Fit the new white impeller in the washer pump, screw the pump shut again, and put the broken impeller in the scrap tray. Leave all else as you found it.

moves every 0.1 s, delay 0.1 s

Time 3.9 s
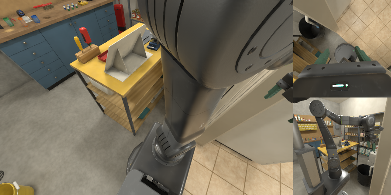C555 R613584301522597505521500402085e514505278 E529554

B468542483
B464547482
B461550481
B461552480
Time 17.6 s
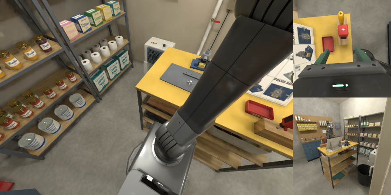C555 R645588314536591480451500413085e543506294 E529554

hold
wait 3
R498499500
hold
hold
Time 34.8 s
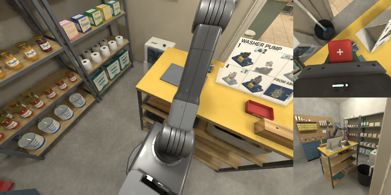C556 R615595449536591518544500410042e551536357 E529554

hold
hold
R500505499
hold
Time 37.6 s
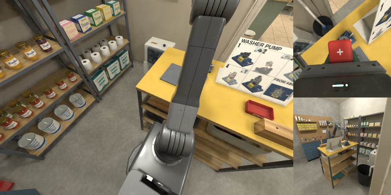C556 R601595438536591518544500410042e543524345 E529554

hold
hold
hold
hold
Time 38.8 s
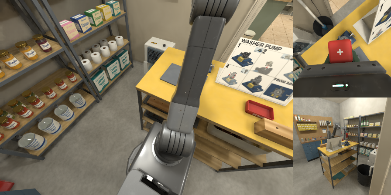C556 R601595438536591518544500410042e543524345 E529554

R500505499
hold
hold
hold
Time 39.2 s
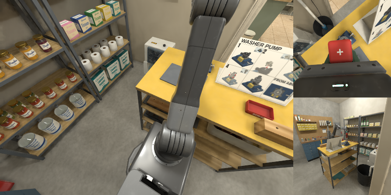C556 R601595438536591518544500410042e543524345 E529554

hold
hold
R500505500
hold
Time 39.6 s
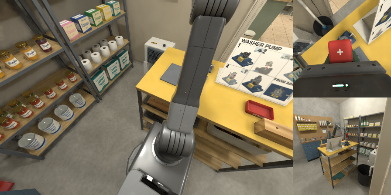C555 R601595438536591518544500410042e543524345 E529554

hold
hold
R500505499
hold
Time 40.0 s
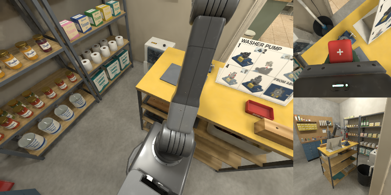C556 R601594438536591518544500410042e543524345 E529554

hold
R500499499
R500493499
R500486499
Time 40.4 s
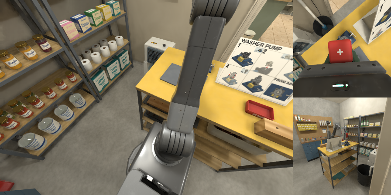C556 R601594438536592518544500410042e543524345 E529554

R499481498
R499481498
R499483499
R500489499
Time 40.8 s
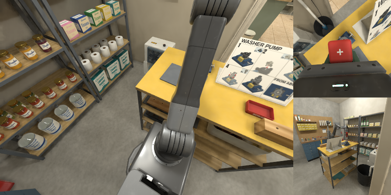C556 R601588438536592518544500410042e543524344 E529554

hold
hold
hold
R505497488500503500500
R512495475500508500500
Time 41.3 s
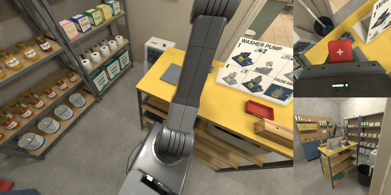C556 R602586438536592517544500410042e543524344 E529554

R519494461501512499500
R523495453500514499500
R524496450500514500500
R525498449500514500500
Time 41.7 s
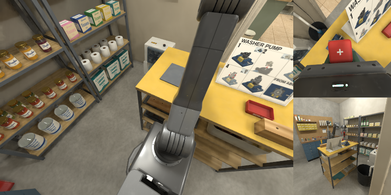C556 R610584421539592511527500404042e544519335 E529554

R525500449499513500500
R525501450499512500500
R525502450500512500500
R524503449500512500500
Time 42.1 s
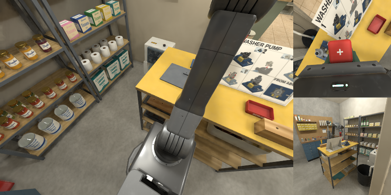C556 R622585399540592503507500400042e546514324 E529554

R523503449500511499500
R524503450500511499500
R524502450499511500500
R524502451499512500500
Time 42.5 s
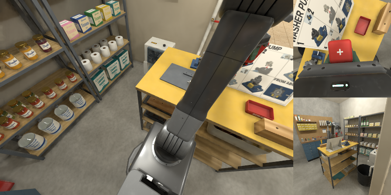C556 R633587377540592497490501400042e547511315 E529554

R523503451500512500500
R523503450500511499500
R523502450500511499500
R523502450500512500500
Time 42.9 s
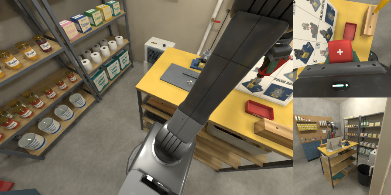C556 R643589355538592490473501404042e550509309 E529554

R523502450499512500500
R523503451499511499500
R522502454500510499500
R519501459500509500500
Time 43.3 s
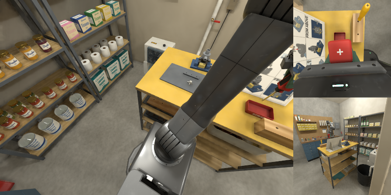C555 R654591334536592483456500410042e554509305 E529554

R514500470499507500500
R508500482499505499500
R503499492
hold
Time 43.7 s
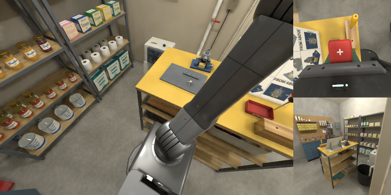C555 R660592322534592479448500415042e558510303 E529554

hold
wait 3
R497498501
hold
hold
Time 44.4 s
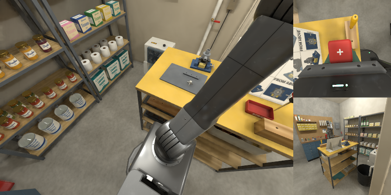C555 R660592322534592479448500415042e558510303 E529554

hold
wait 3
R498500490
R498501480
R499502469
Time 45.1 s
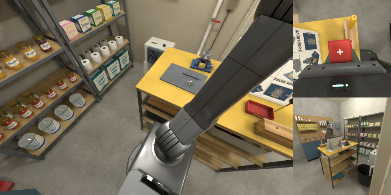C556 R660593319534592479448500415042e558510302 E529554

R499503463
R499504467
R498506475
R498509487
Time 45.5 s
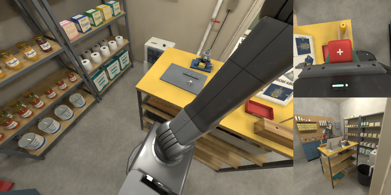C555 R660595306534592480448501414042e556509298 E529554

R498511496
R499510500
R499509500
R498508500
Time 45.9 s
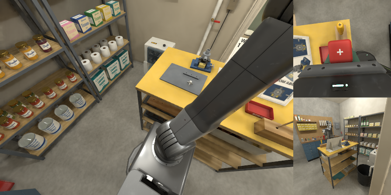C555 R660600303534592479448500414042e557509297 E529554

R498506500
R498503500
hold
hold
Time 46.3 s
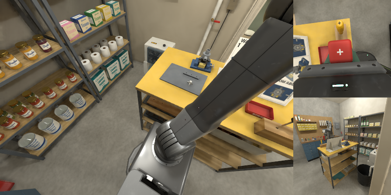C555 R660603303535591479448500415042e559510297 E529554

hold
R498506500
R498514500
R499520501
R499521500
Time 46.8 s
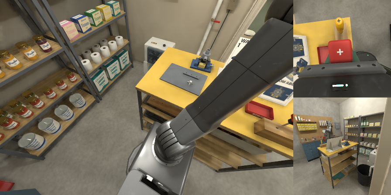C555 R660608303535591479448500415042e560510298 E529554

R498518500
R498512500
R498508500
R498505500
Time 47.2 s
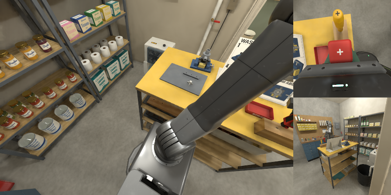C555 R660615303535591479448500415042e564512300 E529554

hold
R498499500
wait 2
R499499500500499500533
hold
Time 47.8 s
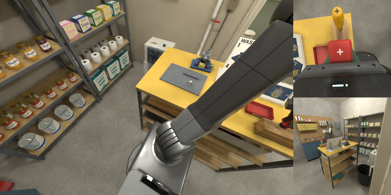C555 R660617303535591479448500414042e565512300 E529554

hold
hold
hold
hold
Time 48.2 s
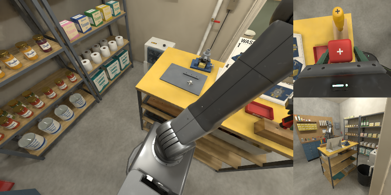C555 R660617303535591479449500414075e565512300 E529554

hold
hold
R488497506
R477494513
R468490522500499500500
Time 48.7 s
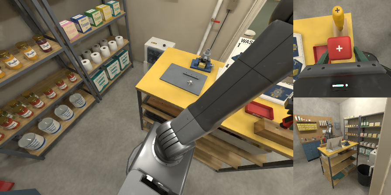C555 R658617304535592479449500414075e563511300 E529554

R464490530500496501500
R470492538501490502500
R480494544501485503500
R486496545501483503500
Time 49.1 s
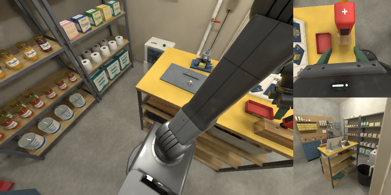C555 R645612317536592482455500410075e553508300 E529554

R487497545501482503500
R487497545501482503500
R487497545501482503500
R487496545501482503500
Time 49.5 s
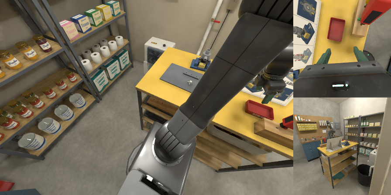C555 R639611337535593492481499402075e550508303 E529554

R487496545501482503500
R487496545501482503500
R486496545500482503500
R486496545500482503500
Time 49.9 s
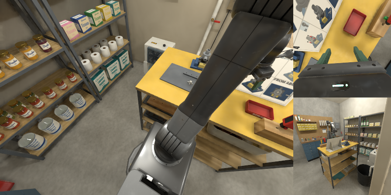C555 R634609357532595502508500400075e550509308 E529554

R487497546500482503500
R487497548500483503500
R487497549499483503500
R487497549499482503500
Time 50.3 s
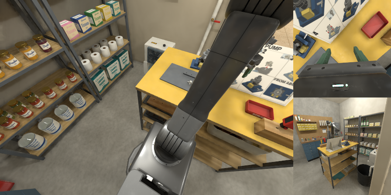C556 R628608378526596509535500406075e551512316 E529554

R488497550499482503500
R488497551499482503500
R487498552499482502500
R488497551499483502500
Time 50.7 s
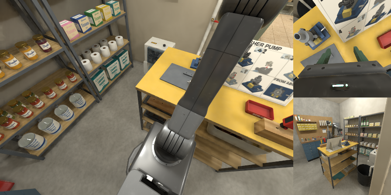C556 R622607400518598513559499419075e554517328 E529554

R488497551499483502500
R488497551499482502500
R487497550499482502500
R488497547499484502500
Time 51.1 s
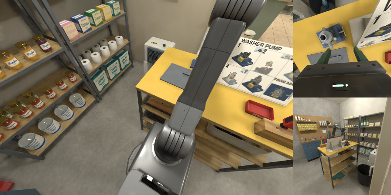C556 R617606423512598514579500438075e556526343 E529554

R490498541498486501500
R493499530499489500500
R496499518500493500500
R498498507
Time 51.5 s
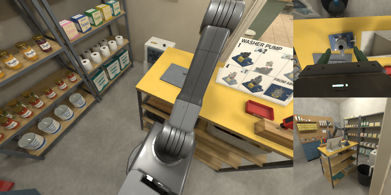C556 R613606441507599513590500457075e558538356 E529554

hold
hold
hold
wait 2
R501499498
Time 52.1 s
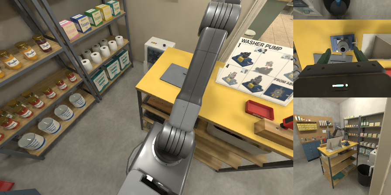C556 R612606443506599514591500459075e558540358 E529554

hold
hold
hold
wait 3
R498510496
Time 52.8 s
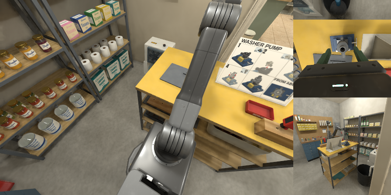C556 R613606443506599514591500459075e558540357 E529554

R497522492
R496532491500499500500
R496537491
R498535495
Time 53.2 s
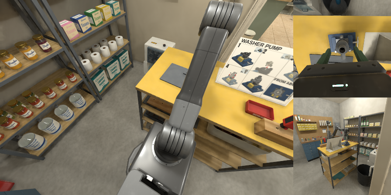C556 R612617441506599514591500459075e558539357 E529554

R500527500
R500518501
R500512501
R500505500
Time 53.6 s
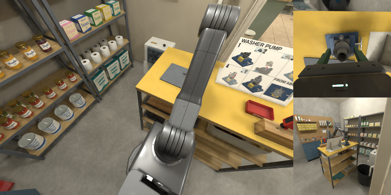C556 R611628440506599513591500460075e559541358 E529554

hold
hold
R500499499500500500466
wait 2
R499499499
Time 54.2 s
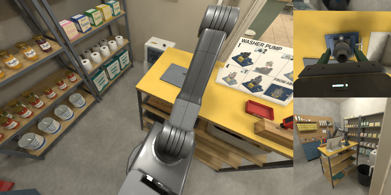C556 R612629441506599513591500460071e559542359 E529554

hold
hold
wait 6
R499497499
R499495499
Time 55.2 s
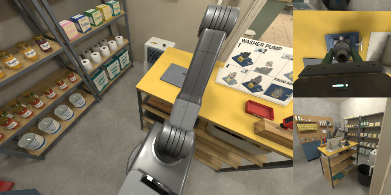C556 R611629441506599513591500460054e559542359 E529554

R499495499
R499496499
R500497499
R500497499
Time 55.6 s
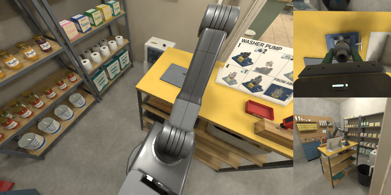C556 R611628441506599513591500460054e559541359 E529554

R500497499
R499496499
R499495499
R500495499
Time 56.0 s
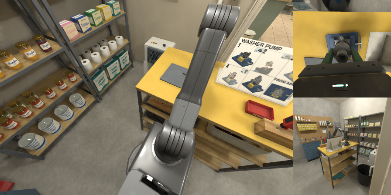C556 R611627441506599513591500460054e559541359 E529554

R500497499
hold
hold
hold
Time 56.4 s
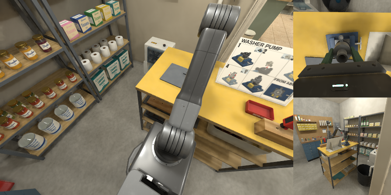C556 R611625441506599513591500460055e559541358 E529554

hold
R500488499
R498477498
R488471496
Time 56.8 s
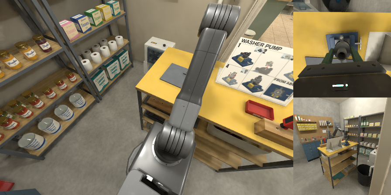C556 R611625440506599513591500459054e559541358 E529554

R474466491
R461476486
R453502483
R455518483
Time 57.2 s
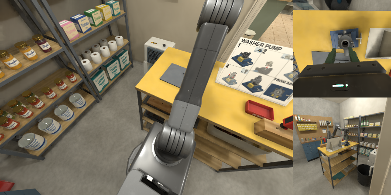C556 R601615437507599514591500460041e552532352 E529554

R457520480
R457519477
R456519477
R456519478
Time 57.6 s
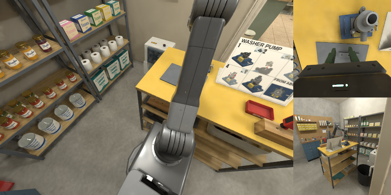C556 R582624429507599514591499460041e543525345 E529554

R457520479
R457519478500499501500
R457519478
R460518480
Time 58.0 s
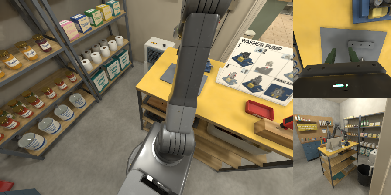C556 R563633420506599514592500460041e534520341 E529554

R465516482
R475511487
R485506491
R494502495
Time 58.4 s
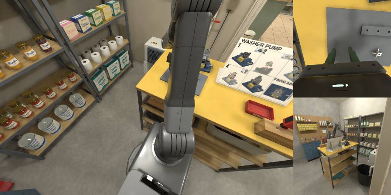C556 R548640413506599514592500460041e528519339 E529554

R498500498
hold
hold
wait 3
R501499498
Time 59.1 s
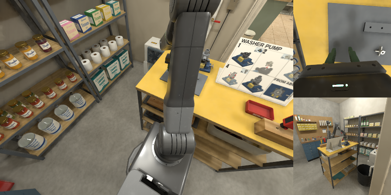C556 R546641412506599514592500460041e527519338 E529554

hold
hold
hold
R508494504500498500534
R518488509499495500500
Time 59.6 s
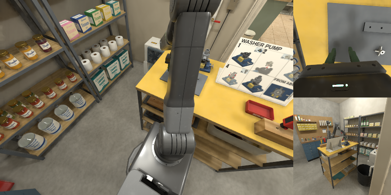C556 R546641412506599514592500460041e527519338 E529554

R527482514499491501500
R533477517498489501500
R537475519498488500500
R538475519498488500500
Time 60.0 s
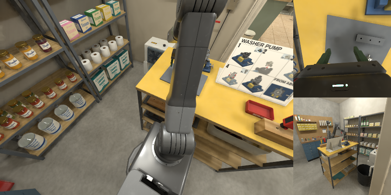C556 R557633418503599512596500472075e532520340 E529554

R538475519498488500500
R537474519498488500500
R537475519498488500500
R537475519498488500500
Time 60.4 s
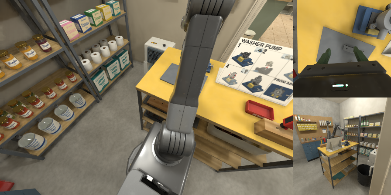C556 R573622427501600509600500490075e540524344 E529554

R538475519498489500500
R538475520498489500500
R538478520498490499500
R538481521499492499500
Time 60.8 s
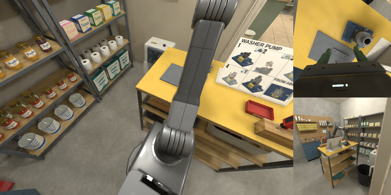C556 R590611436499600506600501508075e549532352 E529554

R536485520500494500500
R533489518500497500500
R524493513
R514497508
